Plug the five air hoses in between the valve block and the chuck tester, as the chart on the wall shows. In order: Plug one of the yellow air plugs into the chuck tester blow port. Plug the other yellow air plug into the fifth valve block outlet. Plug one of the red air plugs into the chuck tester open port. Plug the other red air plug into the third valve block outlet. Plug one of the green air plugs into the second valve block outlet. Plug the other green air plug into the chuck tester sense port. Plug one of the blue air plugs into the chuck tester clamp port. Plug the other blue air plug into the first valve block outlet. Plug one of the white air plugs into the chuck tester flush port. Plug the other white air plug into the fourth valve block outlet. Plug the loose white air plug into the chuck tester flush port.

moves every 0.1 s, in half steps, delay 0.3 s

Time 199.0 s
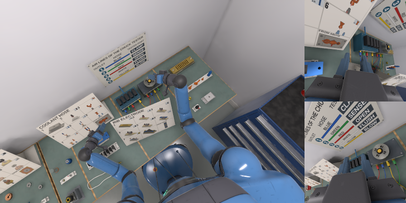C571 R488704364432556547573554542032e547735291 L402744292511558581576443530032e450753207

B481517501
B477521501
B473524500
B470527500
B467530501
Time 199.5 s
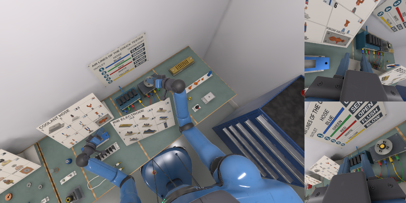C571 R485705355432556547573554542032e545735284 L399744283511558581576443530032e448753199

B465532501
B463534501
B460536501
B459536501
B458537501
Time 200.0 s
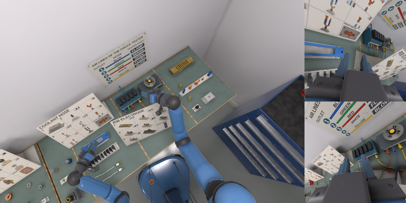C571 R477705332432556547573554542032e537735262 L391744259511558581576443531032e441753177

B458537501
B459537501
B460536501
B462535501
B464533501
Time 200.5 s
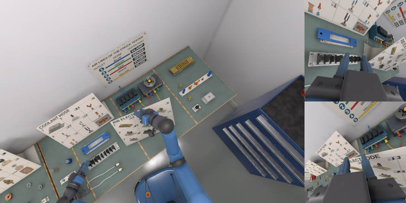C571 R467704302431556547573554542032e528735232 L381743229511558581576443531032e431753147

B466530501
B469527500
B473524500
R503502503 B476522501
B480518501
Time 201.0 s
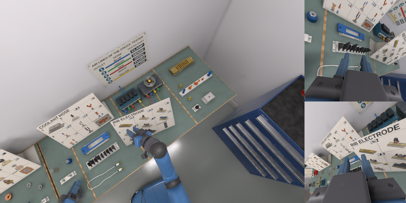C571 R458704275431556546573554543032e519735206 L372744202511558581576443531032e423753120

B485513500
B490509500
B495505500
hold
hold
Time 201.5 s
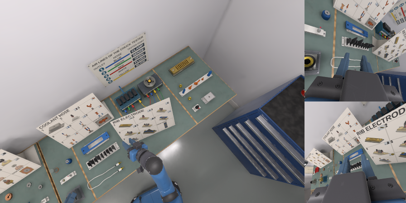C571 R453704260431556546573554543032e514735190 L368743187510558581576443531032e418753104

hold
hold
hold
hold
hold
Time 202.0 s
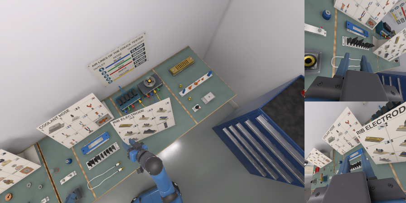C571 R454705261431556546573554543032e513735188 L368744187510558581576443531032e417753102

hold
R498514495474504508500 L511504505504522511500
R494532489447510516500 L526508511509544519500
R489560484442512518500 L545518522512550523500
R487588479444512519500 L563528535511550525500
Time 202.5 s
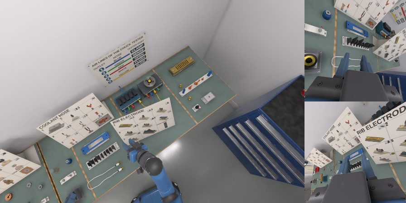C571 R453705260431557545572556541032e513735188 L368744187512558581577444529032e417753102

R486604476442512518500 L577534539509550524500
R485606476441512515500 L582534536509552524500
R483604475440514513500 L582536532509552524500
R483600475439516508500 L577536530510550522500
R483600475438516506500 L575534529511550520500
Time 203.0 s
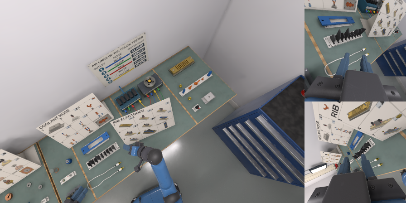C571 R450727255425563519563577494032e516738185 L384751195537556574591463483032e417753105

R482602477440516502500 L576534531513550521500
R483602479442518498500 L579534535512552523500
R483598479443520496500 L576532536510552522500
R487586481445520495500 L566532534510544517500
R489566484448518494500 L552534530507532514500
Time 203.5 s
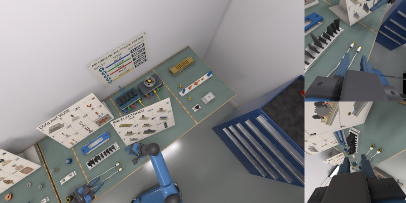C571 R445756248422563493554561442032e518742181 L406761204557559557576486437032e419752111

R493538490452518494500 L539538521505520509500
R496514494459516495500 L526538516503508503500
R499502497477510498500 L513526506
L504508500500500500500
R503498499500500500500
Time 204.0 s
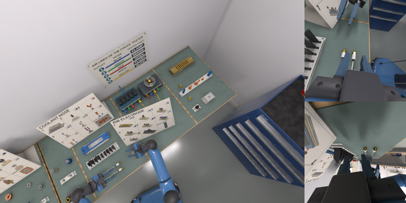C571 R442774244423559476543520412032e517740183 L421771213565564540553500415032e421749121

hold
R500500500
hold
L504510502
L510530507
L517544510
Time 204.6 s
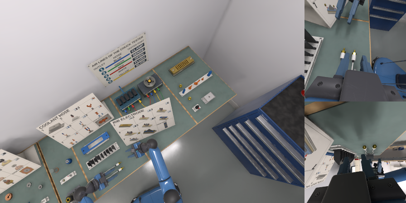C571 R442774244422557474540514409032e517739184 L422773213565564540553500415032e421749121

L519546511
L516538509
L510528507
L507518505
L504510502
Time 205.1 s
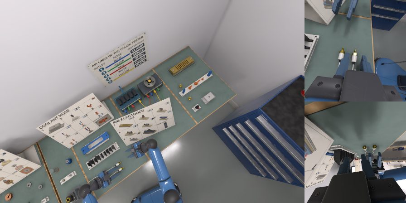C571 R442774244422557474540514409032e517739184 L425782215565564540553500415032e423750121

L502504501
hold
L500500500
L500500500500500500468
hold
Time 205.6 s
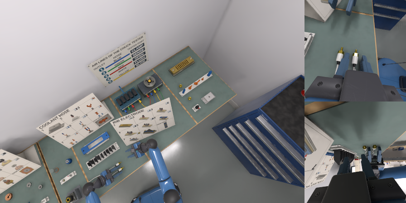C571 R442774244422557474540514409032e517739184 L427787217565564540553500415032e423750121

hold
hold
hold
hold
hold
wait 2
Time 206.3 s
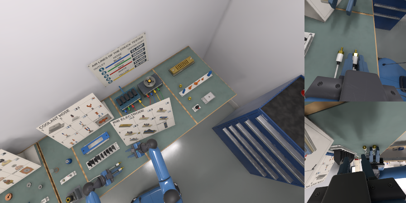C571 R442774244422557474540514409032e517739184 L427787217565564540553500415017e423750121

hold
R500500500502500490500 L501468498
R497502497507498479500 L497440497501498498500
R480496480512498468500 L483444488500488496500
R461492465513498460500 L470460478498478490500
R449488453517498451500 L457478468498466484500
R442486448521498444500 L449494462498460484500
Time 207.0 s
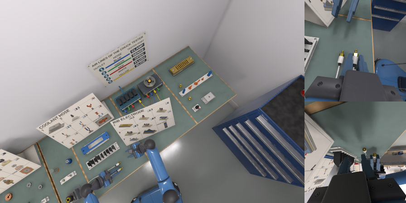C571 R441774243429566476542512410032e515739184 L426779216565564542555500416016e423750121

R445488452521496442500 L451500463498462486500
R452490459522496440500 L456500467496466489500
R458492466522496440500 L459502469494468493500
R463494470522496446500 L461504470493468495500
R477514479514498463500 L470502480496470494500
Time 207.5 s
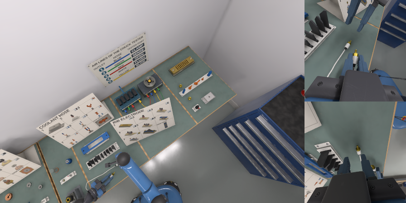C571 R427771230471595490550506413032e498735179 L414775207555557561578489439016e426754108

R491532490509500480500 L483500490498474495500
R501526498 L495500496497486497500
L500500500
R502500501500500500500
hold
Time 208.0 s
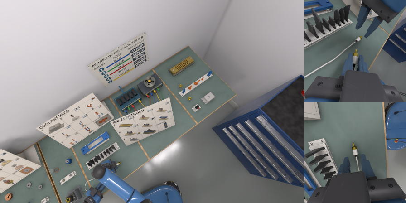C571 R420775224508600504552500415032e480724175 L406775201541557571591482462016e431756098

R498504499
R499522502500498500500
R501540503
R501548503
R502544501
